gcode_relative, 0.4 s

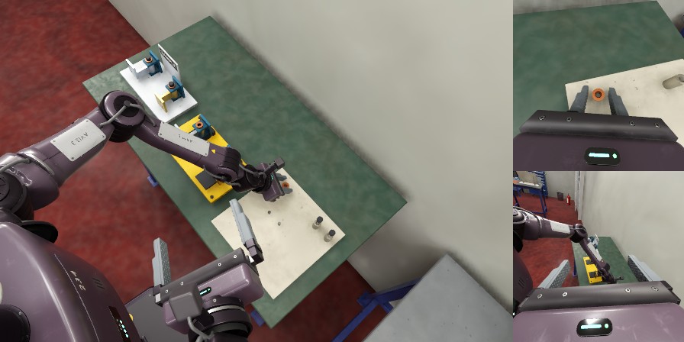R 318 -20 1462, 31 88 -36, 93 -20 30, 110. L 659 114 910, 66 -18 -73, -26 -97 0, 37. Camera 289 -165 1929, 28 33 -90, 81 -59 4

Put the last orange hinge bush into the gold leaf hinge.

T2 G91 G1 X0.0 Y0.0 Z0.0 A0.0 B0.0 C0.0 S3.4
